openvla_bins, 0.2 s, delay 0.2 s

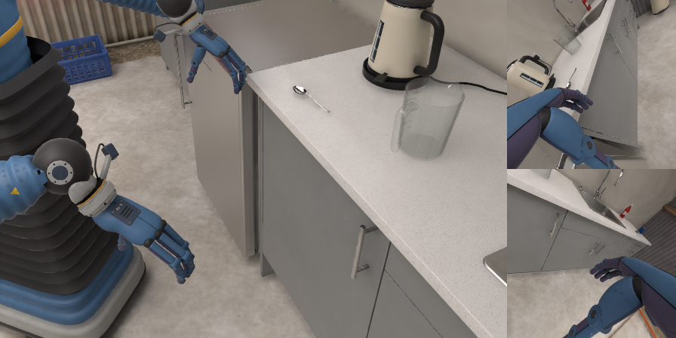R -178 156 886, 9 70 71, 92 23 -33, 116, tips 15 -27 139, 23 111 142, 6 111 142, -11 112 137. L -107 -229 1325, 1 77 64, -94 -21 27, 116, tips 15 27 139, 23 -111 142, 6 -111 142, -11 -111 137. Camera 1595, -1 -77 -64

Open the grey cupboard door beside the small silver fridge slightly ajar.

161 133 141 148 149 124 255 128 134 130 128 125 129 128 126 128 128 123 128 128 128 128 128 128 128 255 128 128 128 128 128 128 128 128 128 128 128 128
